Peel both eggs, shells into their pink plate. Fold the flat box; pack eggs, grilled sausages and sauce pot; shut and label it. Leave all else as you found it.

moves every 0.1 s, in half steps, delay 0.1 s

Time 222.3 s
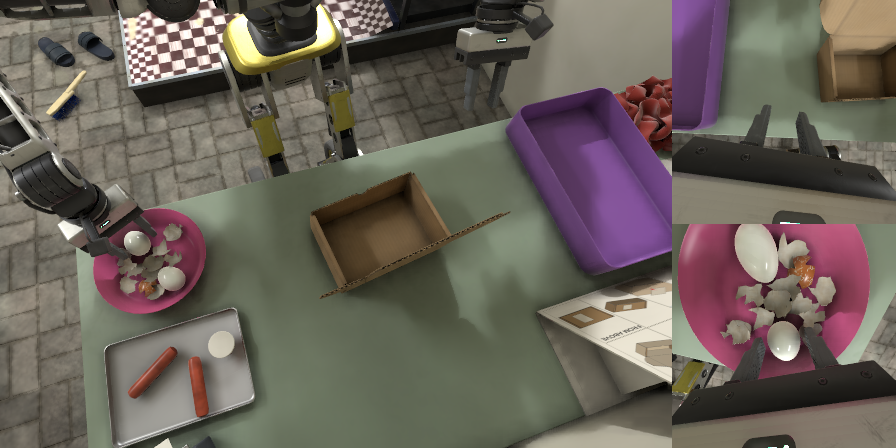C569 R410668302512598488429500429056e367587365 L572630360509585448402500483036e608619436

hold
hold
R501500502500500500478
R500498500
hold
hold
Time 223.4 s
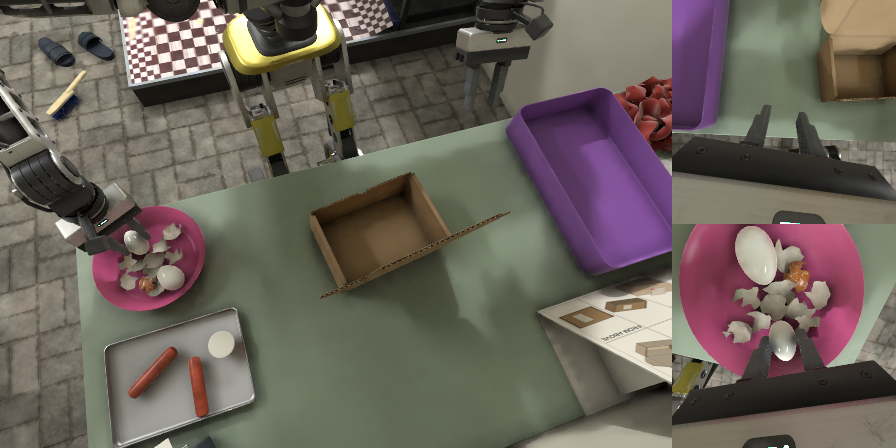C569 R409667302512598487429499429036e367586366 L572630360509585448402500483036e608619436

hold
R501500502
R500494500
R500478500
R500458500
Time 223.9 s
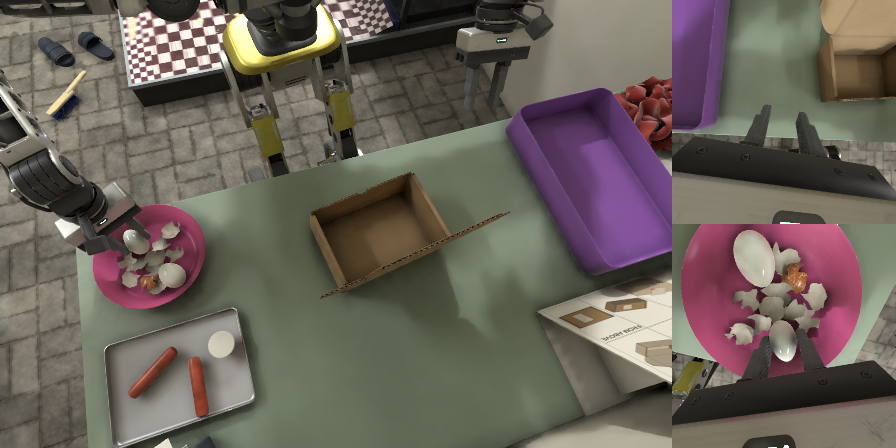C569 R410666302512598488429500429035e367586366 L572630360509585448402500482036e608619436

R500434500
R502414499500498500497
R502426499500498500509
R500462500
hold
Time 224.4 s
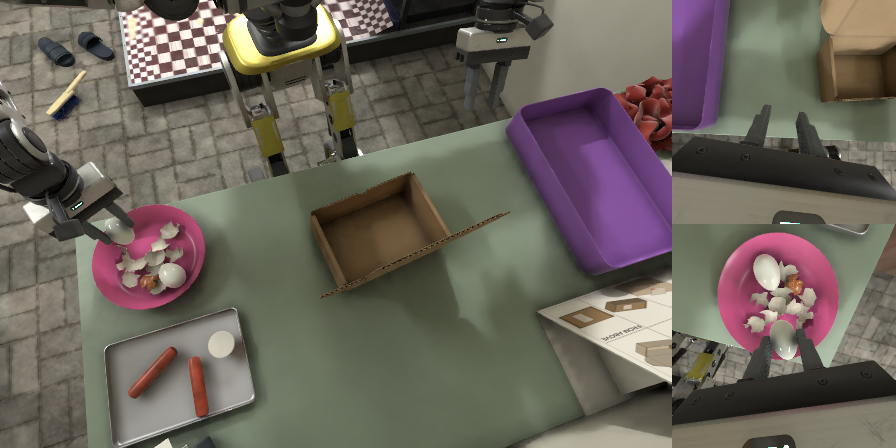C569 R410649302512598488430500429035e367581370 L572630360509585448402500482036e608619436

hold
hold
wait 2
R543496495500504500500
R583492489500506500500
R591492487500508500500
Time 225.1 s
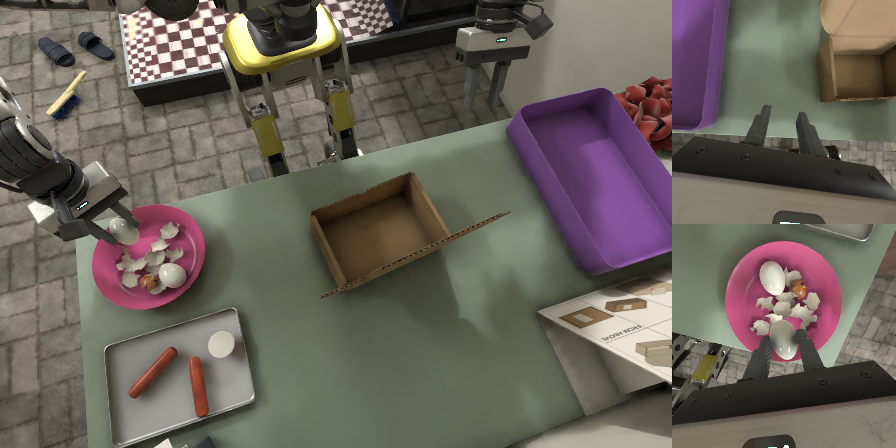C569 R415648301512598488429500430035e367582368 L572630360510585448402500483036e608619436

R575492491500508500500
R569492492499508498500e541650434
R580490488500508500500e570626423
R597488486500508500500e586584416
R606486485500508500500e585540422
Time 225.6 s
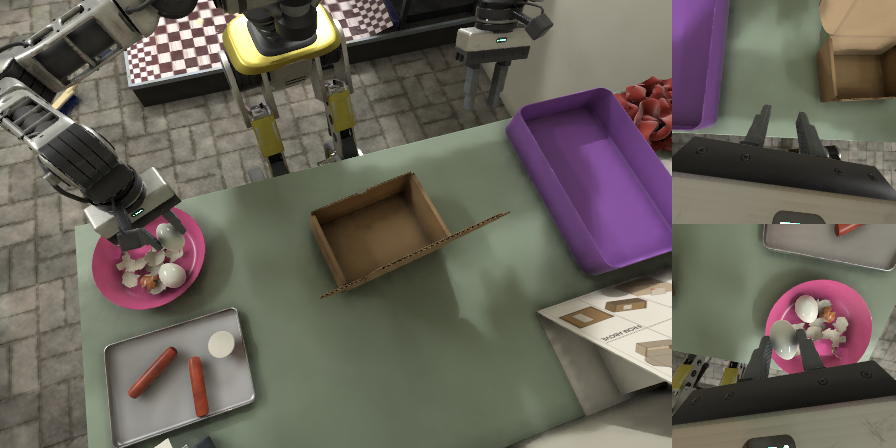C569 R440646298511598487423500436035e380620345 L572630360510585448402500482036e608619436

R602486487500508500500e576504431
R601486488500508500500e573486437
R603488489499508498500e574478444
R603488489499508498500e571466450
R602488490499508498500e574460455
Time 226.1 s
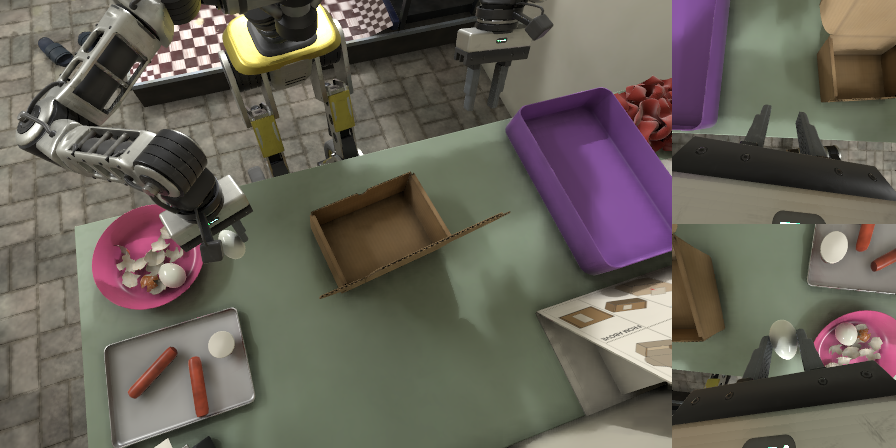C569 R464643295510599486419500441035e397619331 L572630360510585448402500482036e608619436

R602490495499508498500e579468461
R603494501499506498500e587484468
R602500512500506500500e582486476
R600502521500506500500e581480481
R599504526499506498500e582486487
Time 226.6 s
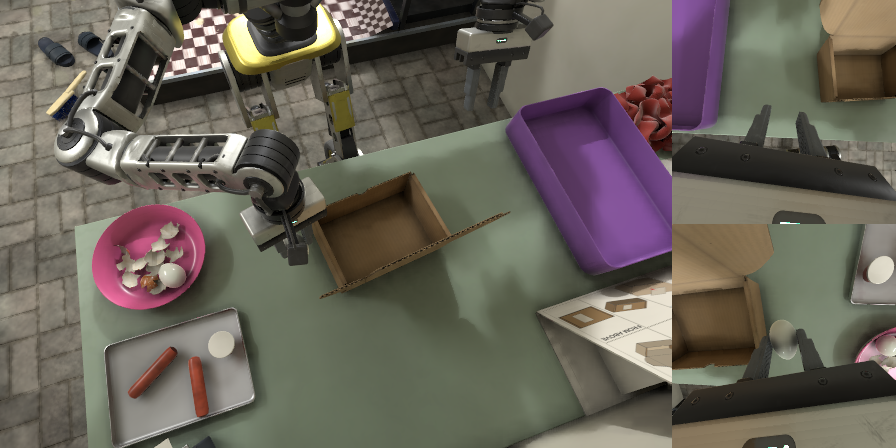C569 R491641295509599485415500447035e419611321 L572630360510585448402500482036e608619436

R600504525499506498500e587494493
R600506525500506500500e593496499
R600504525500506500500e594494506
R599502526499506498500e593490511
R599504526499506498500
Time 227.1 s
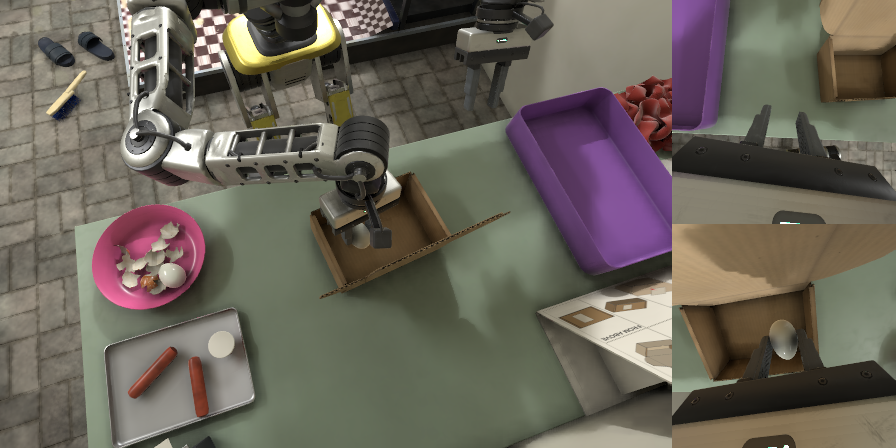C569 R518642301508599485412500452035e443609319 L572630360510585448402500482036e608619436

R600504525499506498500
R598508524500506500500
R581530519500506500500
R561558515
R531578506
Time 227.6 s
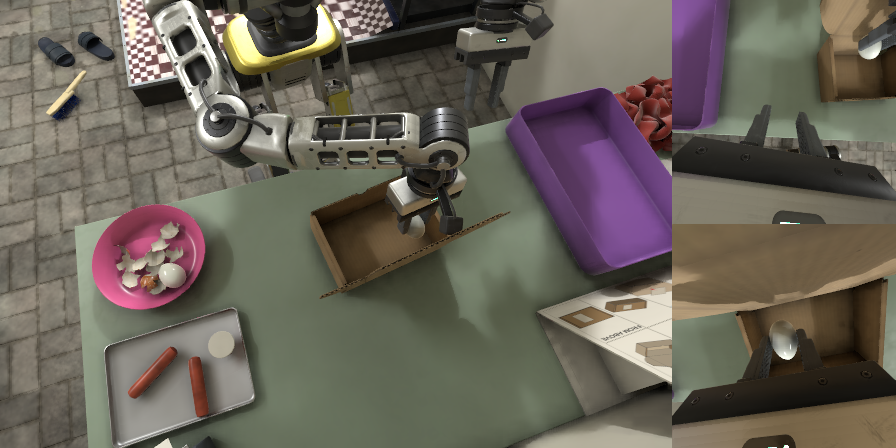C569 R543649307507599485410499457035e470608328 L572630360510585448402500482036e608619436

R510580501499500498500
R500568500
R498554501
R498540501
R499530498
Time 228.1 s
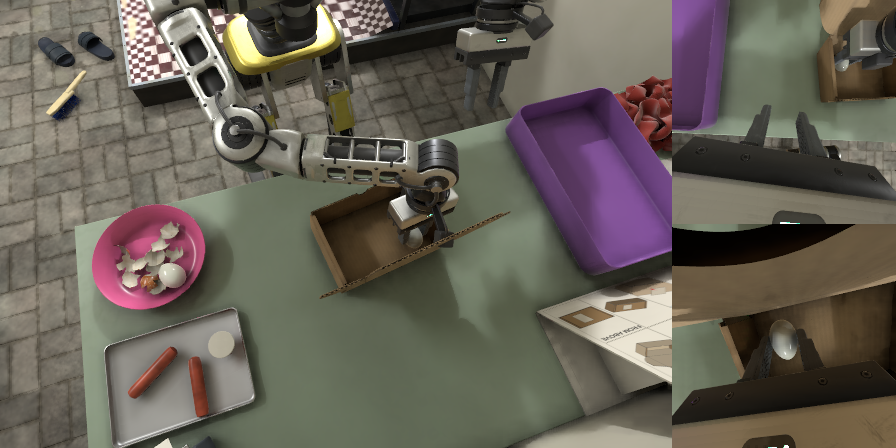C569 R545665308507598484410500457035e470616329 L572630360509585448402500483036e608619436

R500518500
hold
hold
R497504499
R497504499500500500515
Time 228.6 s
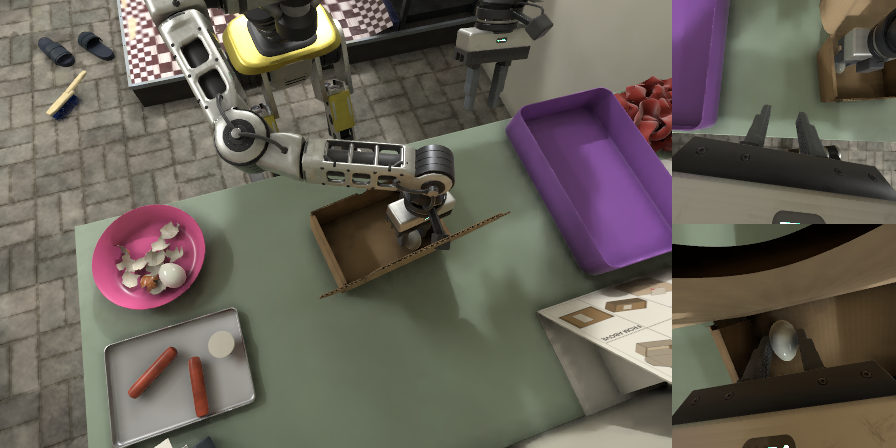C569 R545667308508598484410500457035e470618329 L572630360509585448402500483036e608619436

hold
hold
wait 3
R500492500
R500456500
R500418500
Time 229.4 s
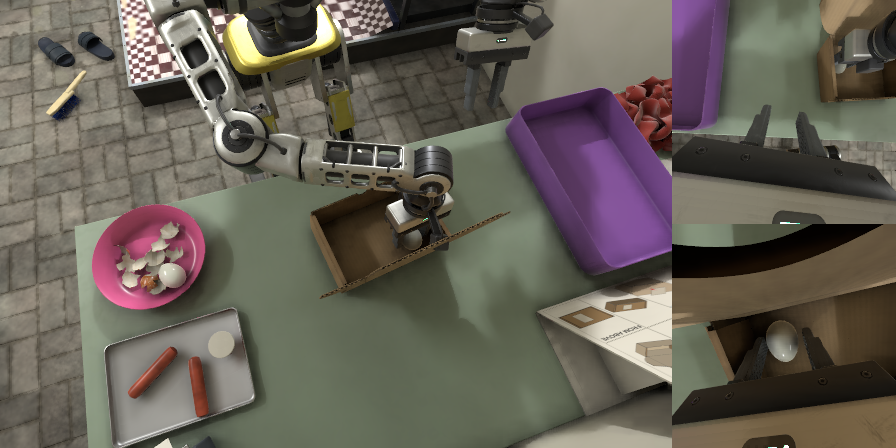C569 R545667308508598484410500457050e470617329 L572630360509585448402500482036e608619436

R498398501
R490402499
R463426491501498502500
R430456481501494502500
R410480476500492500500e416502464
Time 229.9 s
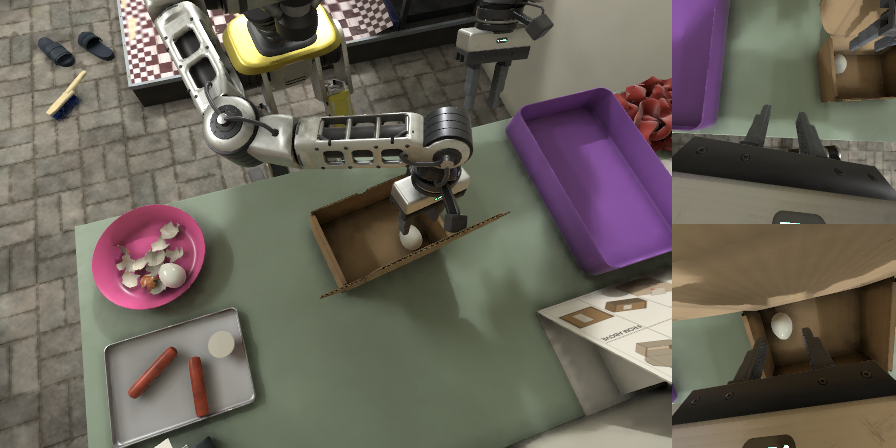C569 R539644306508598484410500456050e464608325 L572630360509585448402500483036e608619436

R404492475500492500500e405504468
R400500475501494502500
R400502475503494501500
R400500475502492499500
R400496475500492500500
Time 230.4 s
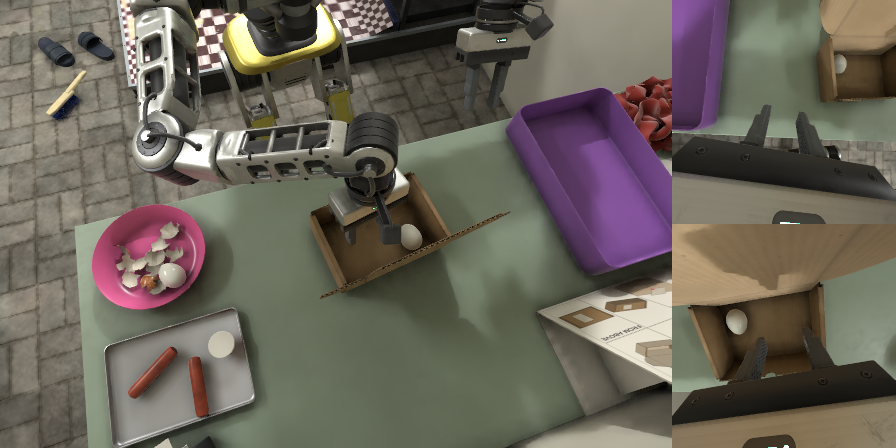C569 R514642300509598485413500450050e438611319 L572630360509585448402500483036e608619437

R400496475501492502500
R402496476501492502500
R402498476501492502500
R402498476500492500500
R403502480500490500500
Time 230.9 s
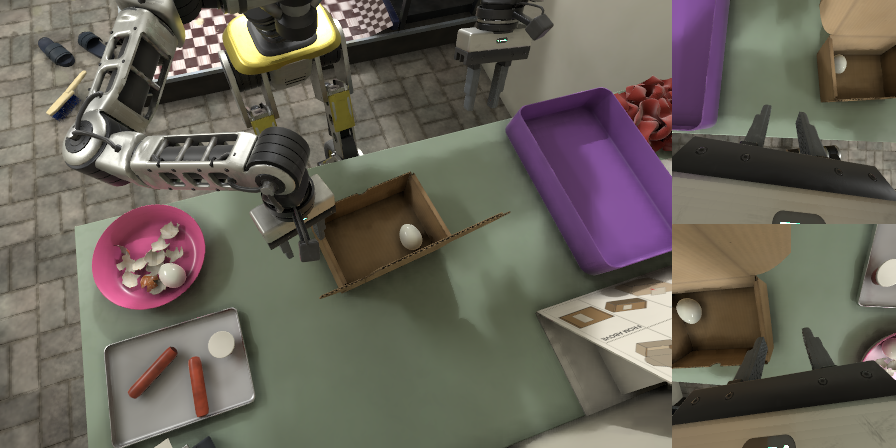C569 R487641294510598486417500443050e414612322 L572630360509585448402500483036e608619437

R402508483501488502500
R401512486501488502500e413490536
R400514488500488500500e414490543
R398512489500486500500
R398514489500486500500
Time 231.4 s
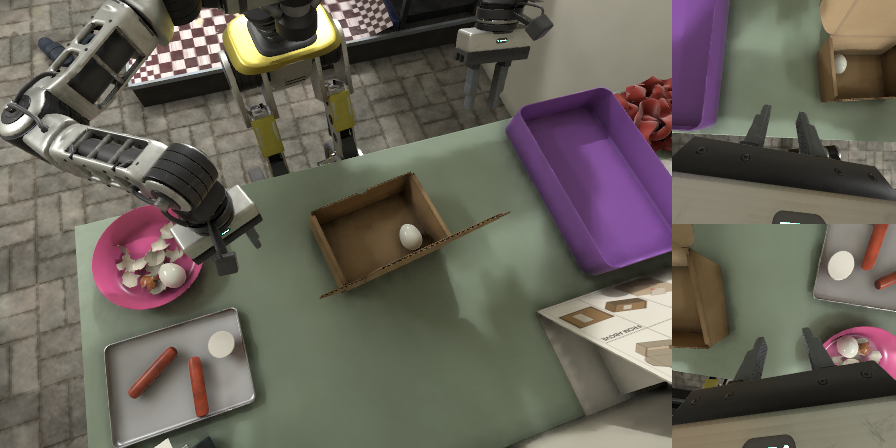C569 R461644290512598487424500435050e392611332 L572630360509585448402500483036e608619436

R398514488500486500500
R398514489501486502500
R398514489501486502500
R406512490500486500500
R440508494
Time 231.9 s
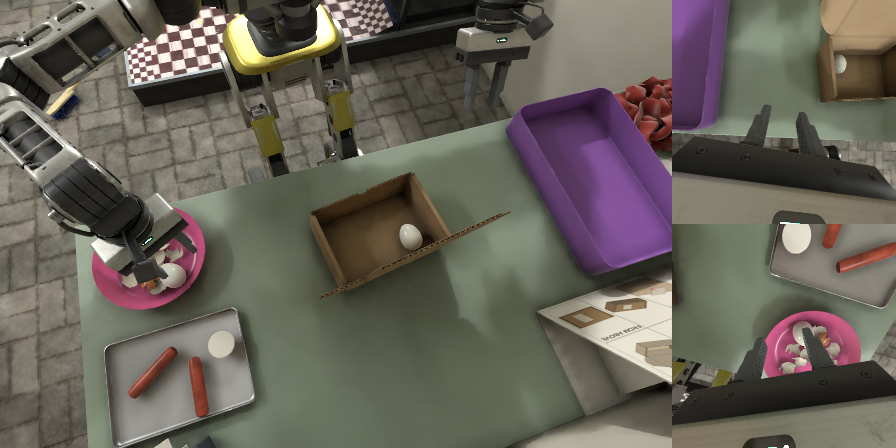C569 R434647288513599489434500425050e376607346 L572630360509585448402500483036e608619436

hold
R500500500
hold
R500506500498498501506
R499540498498490501500
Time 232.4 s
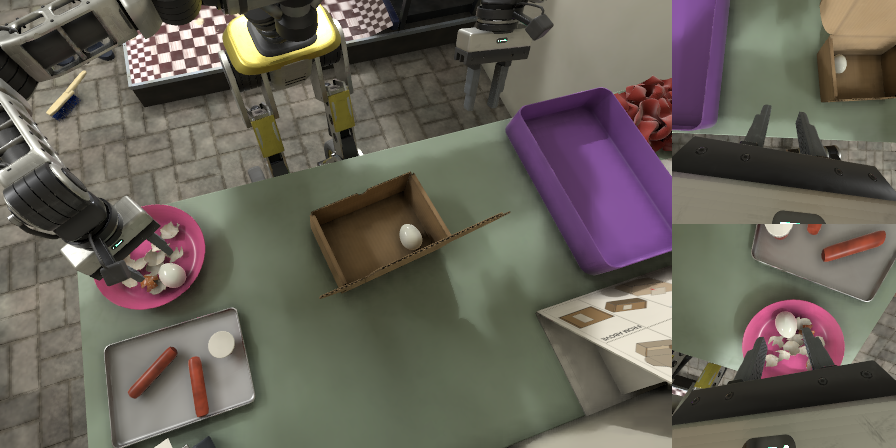C569 R429648287514598489435500424050e375606348 L572630360509585448402500482036e608619436

R499572498500484500500
R499576498500488500500
R499562498
R499548498
R500540500500500500500
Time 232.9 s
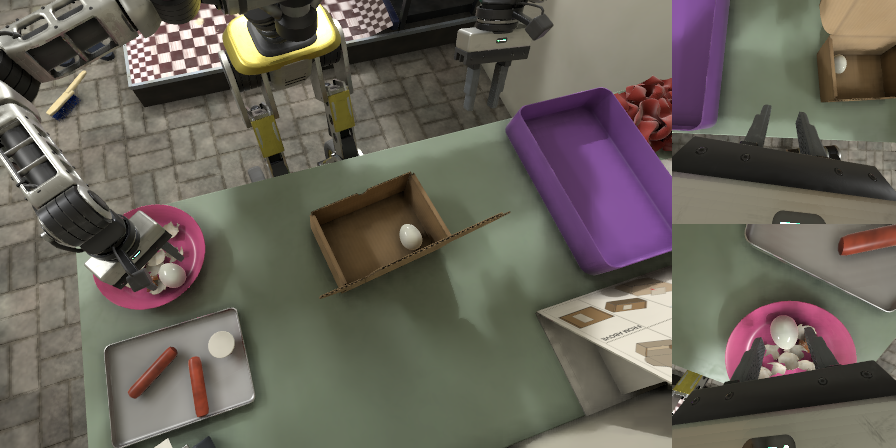C569 R428662287514598490442500418056e375608349 L572630360509585448402500483036e608619436

R500524500
hold
R500500500
hold
R500500500500500500477
hold
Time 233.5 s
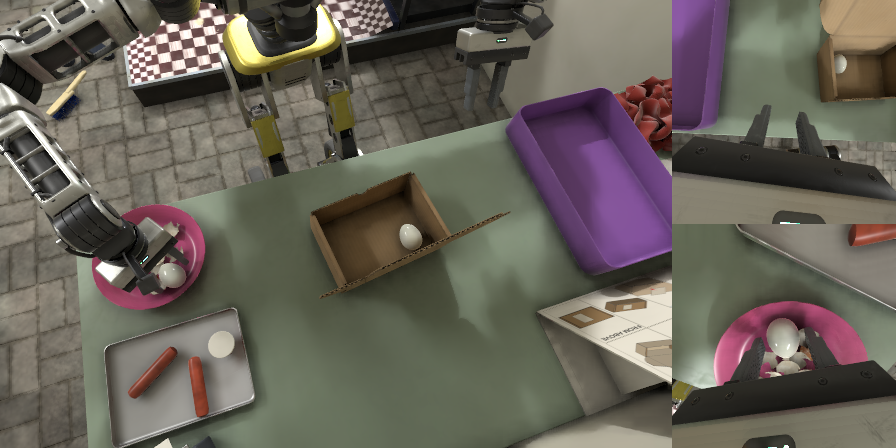C569 R428668287514598490442500418056e375610349 L572630360509585448402500483036e608619436

R500498500
hold
hold
hold
R500500500
hold
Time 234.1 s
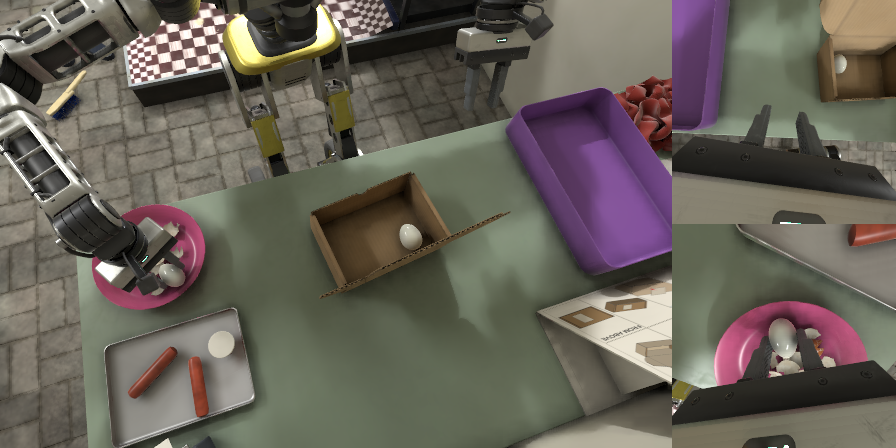C569 R428668287514598490442500418035e375610349 L572630360509585448402500483036e608619436

R500498500
R500492500
R502482499
R502466499
R501446502
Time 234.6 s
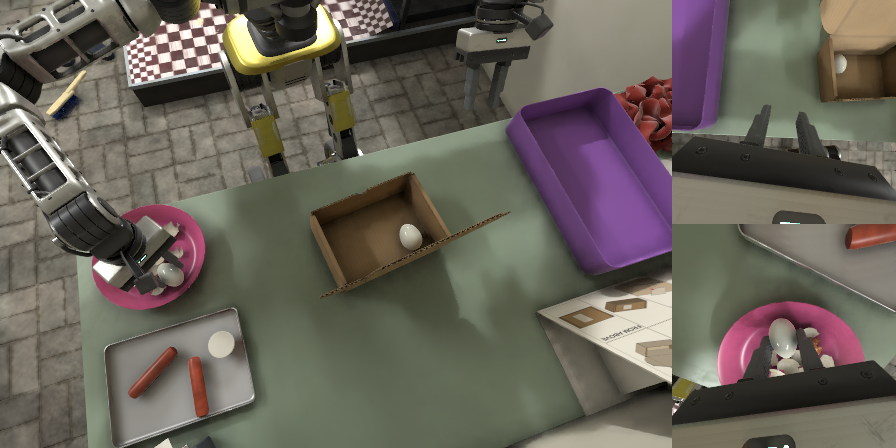C569 R429665287514598490442500418034e375609349 L572630360509585448402500483036e608619436

R499426503
R498416501
R500444500
hold
R500500500
